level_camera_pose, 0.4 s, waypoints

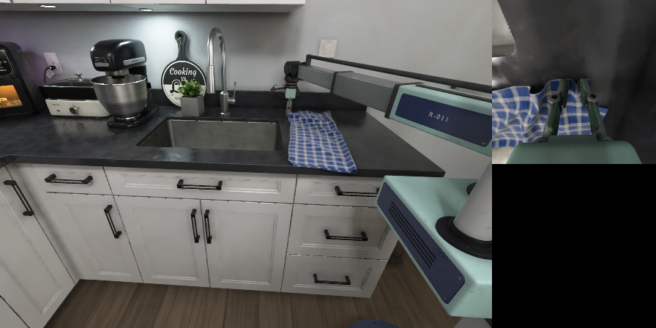R 239 383 1256, 0 100 0, 10 0 100, 22. Base. Camera 1314, 0 50 87, 100 -1 0
R560596564500600500510500600022 B500500500

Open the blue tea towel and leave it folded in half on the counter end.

R560597564500600500510500600012
